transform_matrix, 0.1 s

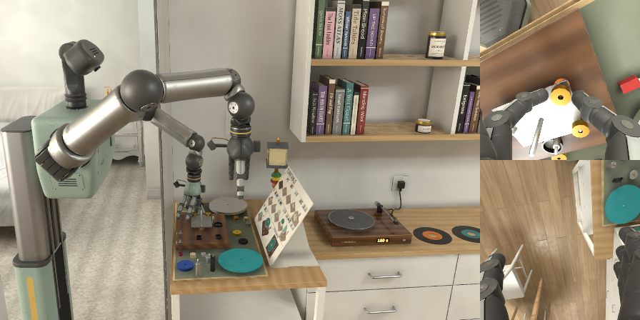R 571 -198 453, 0 0 -100, 0 100 0, 126, tips 0 -75 145, 23 74 147, 0 74 147, -23 74 147. L 395 413 79, -2 -4 -100, 43 90 -5, 26, tips 0 23 145, 23 -97 134, 0 -21 146, -23 -97 134. Base. Camera 519 -1476 954, 4 95 -32, 100 -3 2
right matrix: -1.000 0.001 -0.002 0.571 0.001 1.000 -0.002 -0.198 0.002 -0.002 -1.000 0.453; gripper: 0.126; thumb: 0.000 -0.075 0.145; index: 0.023 0.074 0.147; middle: 0.000 0.074 0.147; ring: -0.023 0.074 0.147
left matrix: -0.903 0.429 -0.023 0.395 0.430 0.902 -0.044 0.413 0.002 -0.049 -0.999 0.079; gripper: 0.026; thumb: 0.000 0.023 0.145; index: 0.023 -0.097 0.134; middle: 0.000 -0.021 0.146; ring: -0.023 -0.097 0.134
base: 0.000 0.000 0.000

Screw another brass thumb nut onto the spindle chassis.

right matrix: -1.000 0.001 -0.002 0.571 0.001 1.000 -0.001 -0.198 0.002 -0.001 -1.000 0.453
left matrix: -1.000 -0.019 -0.002 0.395 -0.018 0.999 -0.050 0.411 0.003 -0.050 -0.999 0.079; gripper: 0.024; thumb: 0.000 0.022 0.145; index: 0.023 -0.103 0.129; middle: 0.000 -0.020 0.146; ring: -0.023 -0.103 0.129
